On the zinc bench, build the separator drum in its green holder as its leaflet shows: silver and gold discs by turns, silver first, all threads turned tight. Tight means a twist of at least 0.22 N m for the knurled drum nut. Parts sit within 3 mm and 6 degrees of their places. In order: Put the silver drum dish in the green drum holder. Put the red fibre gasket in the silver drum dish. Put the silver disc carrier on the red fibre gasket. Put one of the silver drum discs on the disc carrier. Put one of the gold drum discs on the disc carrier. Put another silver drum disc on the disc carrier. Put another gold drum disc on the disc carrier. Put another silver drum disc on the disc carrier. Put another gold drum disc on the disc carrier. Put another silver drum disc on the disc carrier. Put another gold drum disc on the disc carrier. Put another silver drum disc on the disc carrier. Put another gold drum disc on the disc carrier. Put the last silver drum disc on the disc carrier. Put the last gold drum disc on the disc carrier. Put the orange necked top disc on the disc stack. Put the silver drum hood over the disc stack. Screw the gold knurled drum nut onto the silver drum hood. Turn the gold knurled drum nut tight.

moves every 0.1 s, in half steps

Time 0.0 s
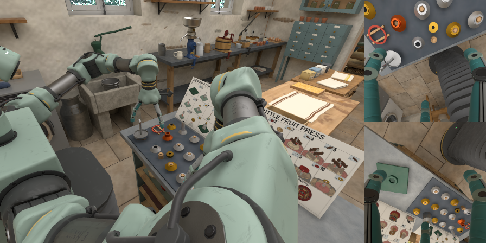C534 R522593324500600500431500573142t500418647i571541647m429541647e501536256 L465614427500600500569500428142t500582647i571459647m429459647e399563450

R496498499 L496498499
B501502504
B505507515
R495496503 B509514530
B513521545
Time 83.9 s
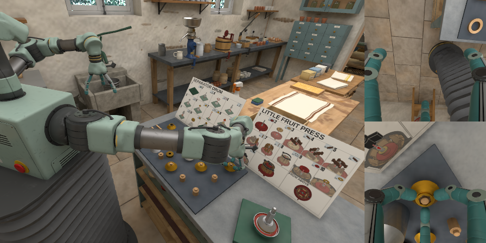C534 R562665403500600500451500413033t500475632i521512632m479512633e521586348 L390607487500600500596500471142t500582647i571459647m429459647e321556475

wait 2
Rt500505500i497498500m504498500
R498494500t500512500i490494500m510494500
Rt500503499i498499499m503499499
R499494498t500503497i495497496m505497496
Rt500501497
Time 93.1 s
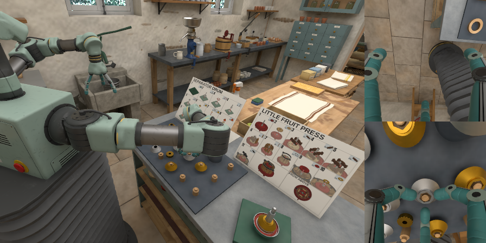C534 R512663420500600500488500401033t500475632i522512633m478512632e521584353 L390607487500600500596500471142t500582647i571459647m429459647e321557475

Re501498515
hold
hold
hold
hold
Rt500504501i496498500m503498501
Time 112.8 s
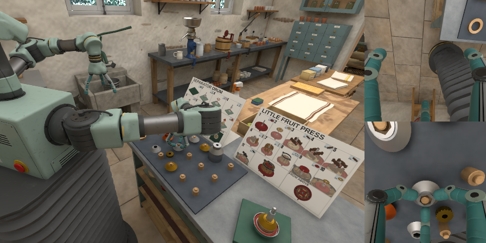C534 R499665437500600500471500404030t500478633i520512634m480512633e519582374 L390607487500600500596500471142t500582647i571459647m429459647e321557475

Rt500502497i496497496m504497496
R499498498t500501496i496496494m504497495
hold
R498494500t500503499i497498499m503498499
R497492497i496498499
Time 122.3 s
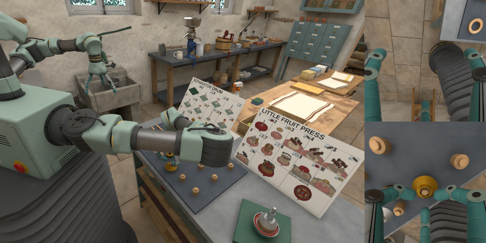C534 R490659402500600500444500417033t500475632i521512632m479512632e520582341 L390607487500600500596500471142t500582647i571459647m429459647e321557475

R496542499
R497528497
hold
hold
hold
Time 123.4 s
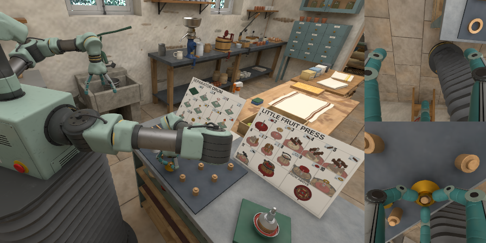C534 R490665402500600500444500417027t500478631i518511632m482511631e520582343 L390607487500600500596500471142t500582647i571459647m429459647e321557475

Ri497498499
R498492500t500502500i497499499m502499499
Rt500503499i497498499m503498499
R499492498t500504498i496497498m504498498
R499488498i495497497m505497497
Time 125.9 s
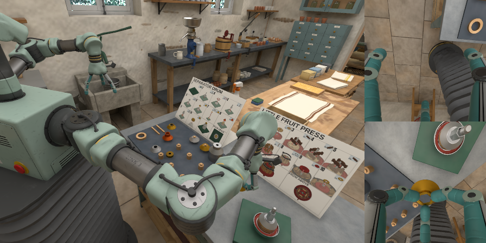C534 R553629349500600501438501422022t500481632i517510632m484509632e503584301 L390607487500600500596500471142t500582647i571459647m429459647e321557475

R613482404500504498500e523476532
R608490409e532482547
R588504424499502498500
R563516443
R535516465m510495494
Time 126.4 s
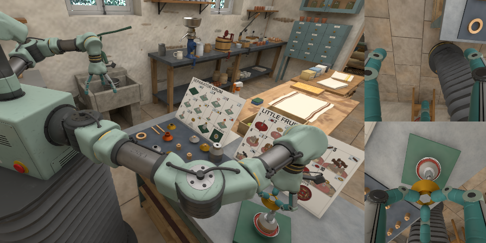C534 R573628333500600501436501423022t500481632i517510632m484509632e507580307 L390607487500600500596500471142t500582647i571459647m429459647e321557476

R516510483
R504502493
hold
hold
hold
R500516500500502500500
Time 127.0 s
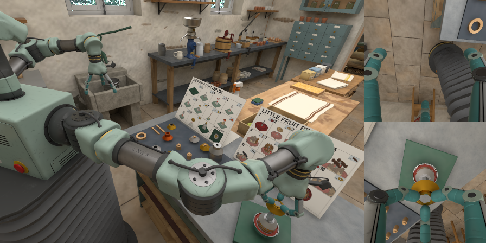C534 R575630331501600500436501423022t500481632i517510632m484510632e508580308 L390607487500600500596500471142t500582647i571459647m429459647e321557476

R500538500
R500560500
R500574500
R498576500
R498574500e502536507
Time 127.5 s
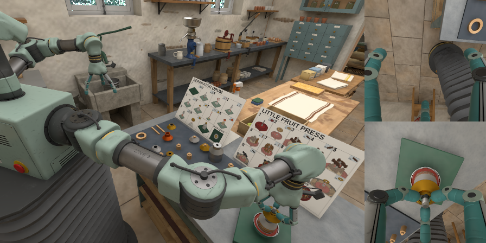C534 R576643331500600500435500424022t500481632i517510632m484510632e508584309 L390607487500600500596500471142t500582647i571459647m429459647e321557475

R496560499e504532507
R496546499e504526507
R496526499e503512505
hold
hold
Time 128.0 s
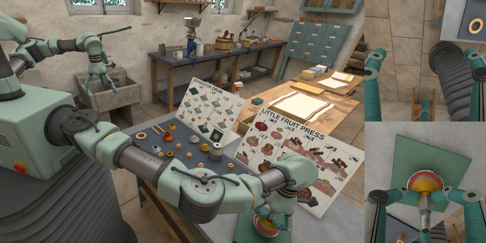C534 R576650331501600500435500424022t500481632i517510632m484510632e508588309 L390607487500600500596500471142t500582647i571459647m429459647e321557475

R498498500
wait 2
Rt500506497i492496495m508496496
R499494498t500502499i497499499m503499499
Rt500499500i501500500m499500500
R499488498t500497500i502501500m498501500
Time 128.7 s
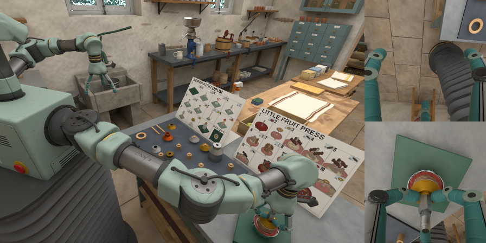C534 R576650331501600500435501424022t500481632i516510632m483510632e508588309 L390607487500600500596500471142t500582647i571459647m429459647e321557475

R496470499t500496500i504502500m497502500
R496446499t500495500i504502500m496502500
R493412504500502500500
R489392514i502501500
R473406551500504500500e506470508
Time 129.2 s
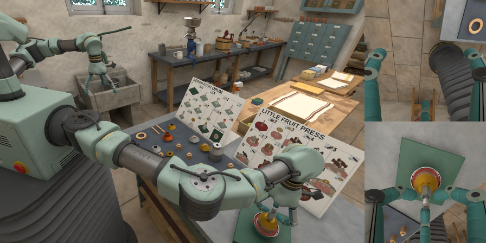C534 R576640332501600501435501424032t500476632i521512632m479512632e508584308 L390607487500600500596500471142t500582647i571459647m429459647e321557475

R456438588500504500500e507490512 Le506502501
R445474620500504500500e510506519 Le504494499
R437498633500506500500e514512526
R434512638e518512535
R432518638500506502500e522512544
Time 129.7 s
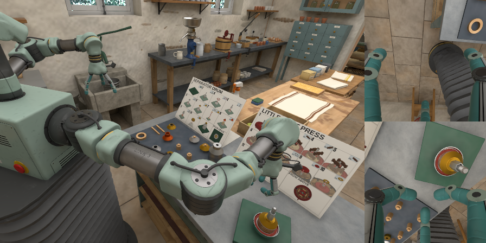C534 R567634353501600500433501426033t500475632i521512632m479512632e510583311 L390607487500600500596500471142t500582647i571459647m429459647e321557475

R432520638501506502500
R432520638501506502500
R434522638502506500500
R434522638500506500500
R434522638500506500500
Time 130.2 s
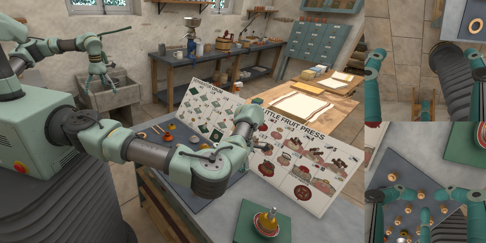C534 R554638380501600500430500429033t500475632i521512632m479512632e515584322 L390607487500600500596500471142t500582647i571459647m429459647e321557475

R434522638502506500500
R432522638502508500500
R432522638
R432522638502506500500
R434522638502506500500e513486625
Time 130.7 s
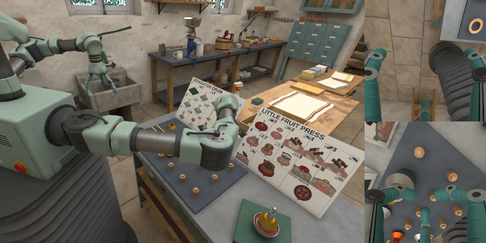C534 R542643408500600500427500432033t500475632i521512632m479512632e520581341 L390607487500600500596500471142t500582647i571459647m429459647e321556475

R434522637502506500500e506486629
R434522638500506500500
R434522637500506500500
R434524637
R435530633502504500500
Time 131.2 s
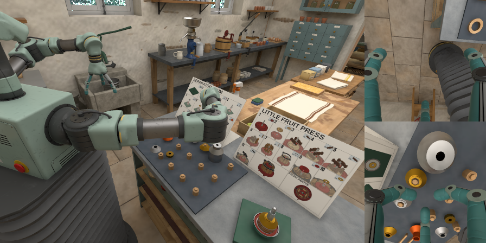C534 R531648435500600499424500435033t500475632i521512632m479512632e521580366 L390607487500600500596500471142t500582647i571459647m429459647e321556475

R439536625502504500500
R449542601
R462542571
R476530540
R488516518
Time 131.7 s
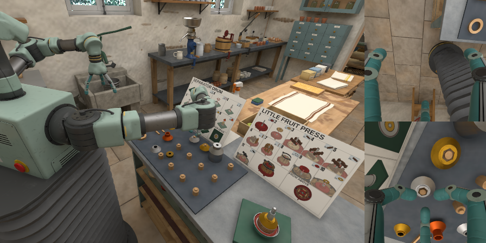C534 R522657454500600499423499436033t500475632i521512632m479512632e516584385 L390607487500600500596500471142t500582647i571459647m429459647e321556475

hold
hold
hold
hold
R496514499500502498500
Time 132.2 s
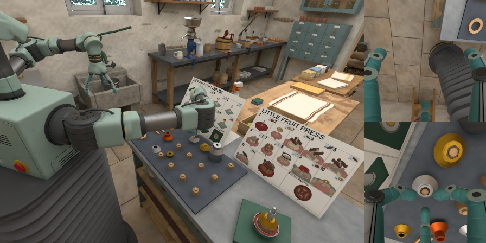C534 R522658455500600500423500436033t500475632i521512632m479512632e516584385 L390607487500600500596500471142t500582647i571459647m429459647e321556475

R494530499
R495540497
R497538497
hold
R496512499
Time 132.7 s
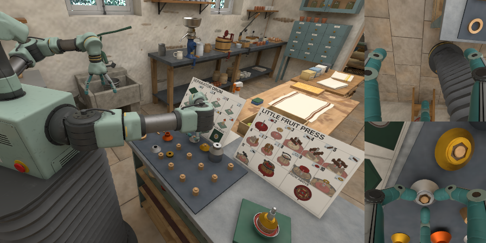C534 R521664455500600500422500437033t500475632i521512632m479512632e516587386 L390607487500600500596500471142t500582647i571459647m429459647e321556475

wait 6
R497496497
hold
hold
hold
Rt500509500i493496500m507496500
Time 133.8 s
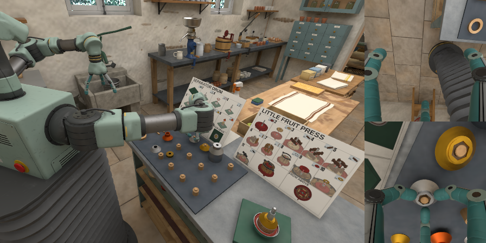C534 R521665455500600500422500437033t500476632i521512632m479512632e516588386 L390607487500600500596500471142t500582647i571459647m429459647e321556475

R499494498t500502500i499499500m501499500
Rt500504499i496498498m504497498
R497496497t500502498i496498497m504498497
Rt500503498i495497497m505497497
R497494497i497498499m503498499
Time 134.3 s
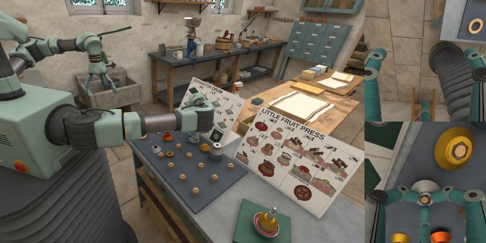C534 R521664455500600500422500437023t500480631i517510631m483509631e516588386 L390607487500600500596500471142t500582647i571459647m429459647e321556475

R499492498m503499499
Rt500503499i496498498m504498498
R498490500t500504499i495497498m505497498
R496488499t500505498i494497497m506497497
R496470499i494496497
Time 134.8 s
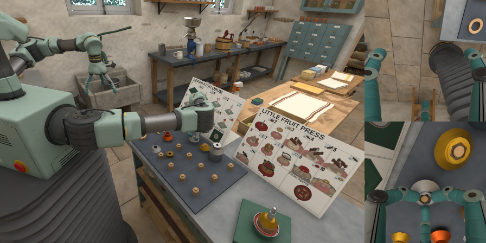C534 R521663455500600500422500437022t500481632i517510632m484509632e516587386 L390607487500600500596500471142t500582647i571459647m429459647e321556475

R497448495t500506497i493496495m507496495
R504414484i492495495m508495495
R512392466500498500500i491495494
R525388438t500507496i491494494m509494494
R536402410500496500500
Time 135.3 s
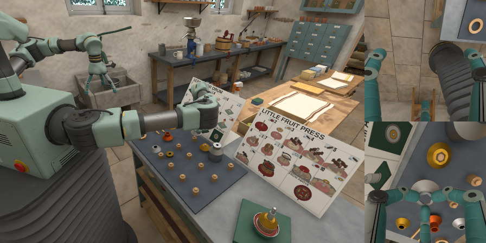C534 R524647450501600501423501436022t500481632i517510632m484509632e518580380 L390607487500600500596500471142t500582647i571459647m429459647e321556475

R548424386500494500500
R553444371
R557460364498494500500
R558470362498494500500
R558474362498494500500
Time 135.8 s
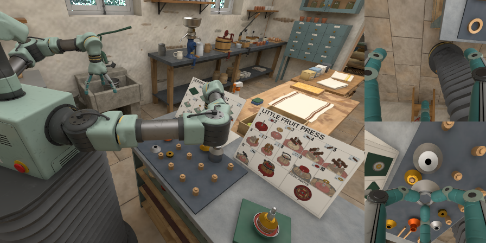C534 R535637425501600501425501433022t500481632i517510632m484509632e521577357 L390607487500600500596500471142t500582647i571459647m429459647e321556475

R558478362500494500500
R558478360500494500500
R558478360500492500500
R558478360498492500500
R558478360498492500500
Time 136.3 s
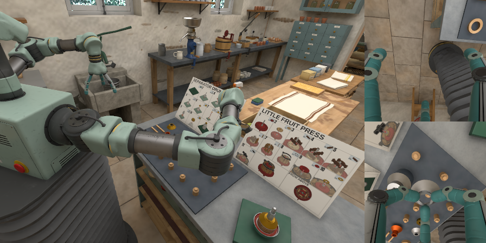C534 R546634398501600501429501430022t500481632i517510632m484509632e519581334 L390607487500600500596500471142t500582647i571459647m429459647e321556475

R558478360498494500500e475526422
R558478360500494500500e474528426
R558478360500494500500
R558478360500494500500
R558478360498494500500
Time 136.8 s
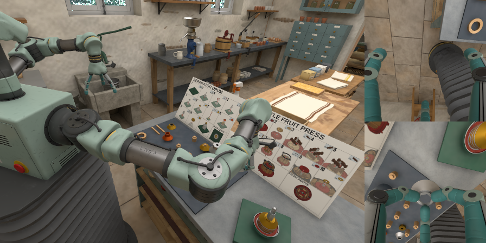C534 R558630371500600501432501427022t500481632i517510632m484509632e513586319 L390607487500600500596500471142t500582647i571459647m429459647e321556475

R558478360498494500500
R558478360498494500500e483472459
R558480360498494500500
R558486362
R556494369499496498500
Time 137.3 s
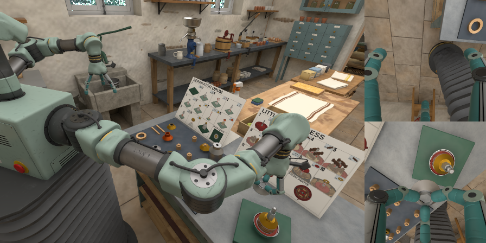C534 R570627344500600501434500425022t500481632i517510632m484509632e509582310 L390607487500600500596500471142t500582647i571459647m429459647e321556475

R544506391499496498500
R532516419
R517516453
hold
hold
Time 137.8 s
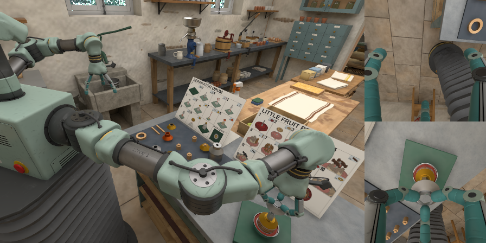C534 R575630331500600500435500424022t500481632i517510632m484509632e508581309 L390607487500600500596500471142t500582647i571459647m429459647e321556475

hold
hold
R498516500
R498536500
R498558500
R498572500i490495494m510495494e503536505
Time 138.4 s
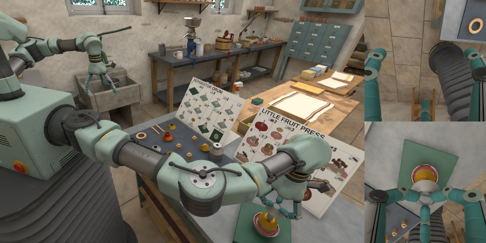C534 R576635331501600500435500424022t500481632i517510632m484509632e508583309 L390607487500600500596500471142t500582647i571459647m429459647e321556475

R498574500
R498570500
R496556499
R496542499
R496526499
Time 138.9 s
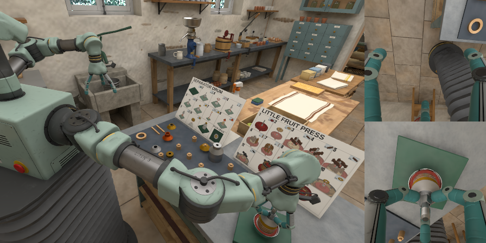C534 R576648331501600500435500424022t500481632i517510632m484509632e508588309 L390607487500600500596500471142t500582647i571459647m429459647e321556475

hold
hold
hold
hold
R497494497t500505497i492496496m508496496
Rt500502499i497499499m503499499
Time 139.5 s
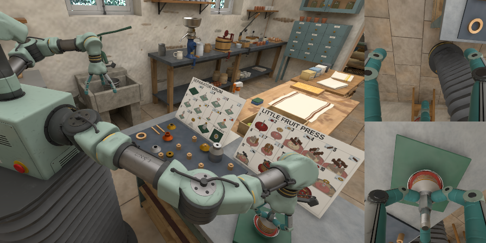C534 R576650331501600500435500424022t500481632i517510632m484510632e508589309 L390607487500600500596500471142t500582647i571459647m429459647e321556475

R497492497t500499500i501500500m499500500
R499488498t500498500i502501500m498501500
R498470500t500496500i504502500m497502500
R498448500t500495500m496502500
R495416505500504500500m497502500e505470505
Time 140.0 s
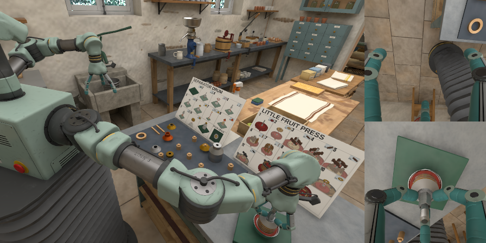C534 R576646331501600500435500424028t500477632i520511632m481511632e508588308 L390607487500600500596500471142t500582647i571459647m429459647e321556475

R490394516502508500500i502501500m497502500e506466508
R475406552500512500500e507478512
R460434589500514500500e510490517
R449468619500516500500i501500501
R446490633500518500500
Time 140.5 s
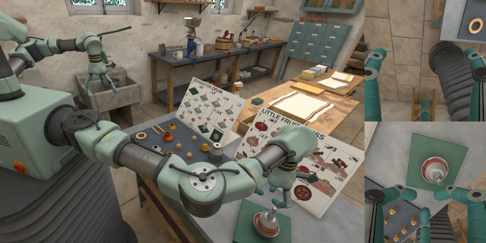C534 R572632342501600500430501429033t500475632i521512632m478513632e509584310 L390607487500600500596500471142t500582647i571459647m429459647e321557475

R442504638500520502500
R442510638501520502500
R440512638502520500500
R440512638502520500500
R440512638502522500500
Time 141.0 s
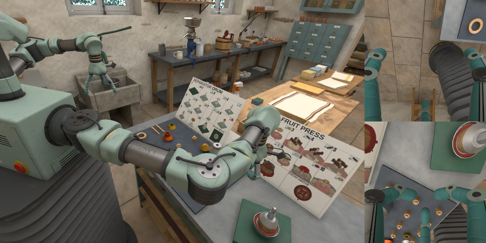C534 R561634369501600500421501438034t500475632i522512633m478513632e513584318 L390607487500600500596500471142t500582647i571459647m429459647e321556475

R440512638502522500500
R442512638502522500500
R442512638502522500500
R442514638500522500500
R440514638500520500500
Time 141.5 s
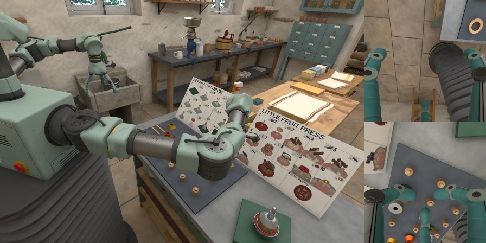C534 R551637397501600500413501451034t500475632i522512633m478513632e518582333 L390607487500600500596500471142t500582647i571459647m429459647e321556475

R440514638500520500500e516478615
R440518638502520500500e511480618
R443526636502518500500
R444538631502518500500
R449558617502516500500
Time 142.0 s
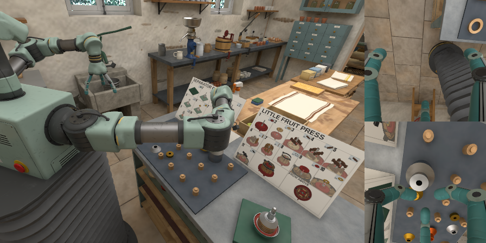C534 R540642424500600500407500462034t500475632i522512633m478513632e521578355 L390607487500600500596500471142t500582647i571459647m429459647e321556475

R458576599502514500500
R469580569
R481572539502506500500
R490546516
R493524504
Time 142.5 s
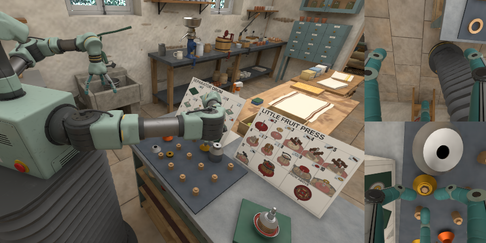C534 R535656438500600500405500468034t500475632i522512633m478513632e520583369 L390607487500600500596500471142t500582647i571459647m429459647e321556475

hold
hold
hold
hold
R498514500
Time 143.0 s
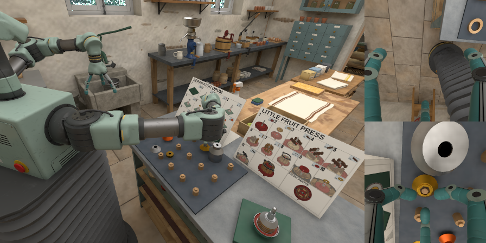C534 R535657438500600501405500469034t500475632i522512633m478513632e520584369 L390607487500600500596500471142t500582647i571459647m429459647e321556475

R499532498499500498500
R499542498
R497538497
R496524499
hold
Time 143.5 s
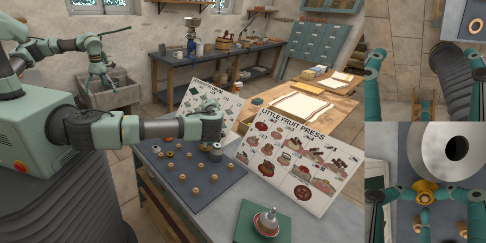C534 R535664438501600500405501469034t500475632i522512633m478513632e520586371 L390607487500600500596500471142t500582647i571459647m429459647e321556475

hold
hold
hold
Rt500508501i492496500m507496501
Rt500512501i489494500m510494501
R499494498m510494500
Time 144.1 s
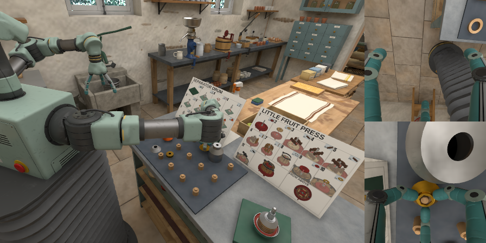C534 R535664438501600500405501469029t500479634i520512635m480512634e520586371 L390607487500600500596500471142t500582647i571459647m429459647e321556475

Rt500500497i496498496m503498496
R497500497t500501495i496497494m504497494
hold
R498494500t500505499i495497498m505497498
hold
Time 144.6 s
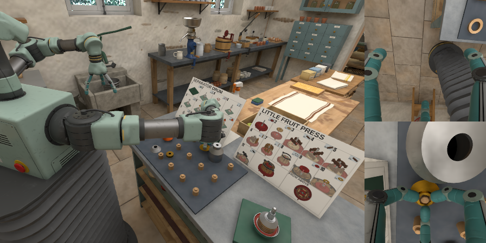C534 R535664438501600500405501469023t500480631i516509631m483510631e520586371 L390607487500600500596500471142t500582647i571459647m429459647e321556475

R497490497t500506499i493497498m506496498
R497488497t500506497i493496496m507496496
R497468497i492495495m508495495
R499444498t500507496m509495495
R500408490i490494494m509494494
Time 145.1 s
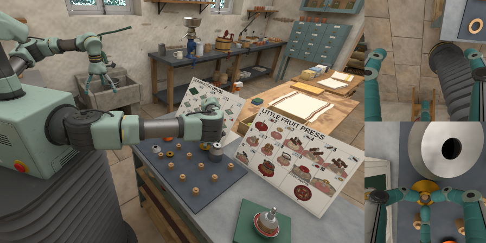C534 R535661438501600500405501469022t500481633i516510633m483510632e520585370 L390607487500600500596500471142t500582647i571459647m429459647e321556475

R506382477
R516372450t500508495i489493493m511493493
R527378422
R538402394
R544428375500500502500
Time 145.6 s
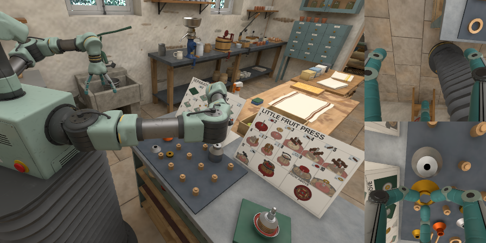C534 R539639428501600500405501469022t500481633i516509633m483510633e521578359 L390607487500600500596500471142t500582647i571459647m429459647e321556475

R549456362
R551474356
R554484352500498500500
R554488352
R554490351
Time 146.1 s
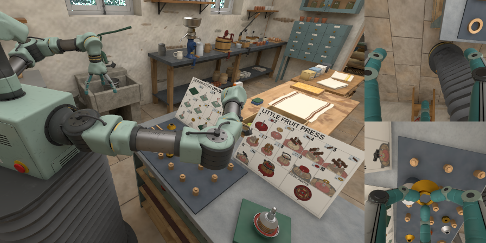C534 R549633401501600501405501468022t500481633i516509633m483510633e519581336 L390607487500600500596500471142t500582647i571459647m429459647e321556475

R552490350e473530413
R552490350t500509494i488493492e475530422
R554490351498498501500e475526432
R554492351
R554492351
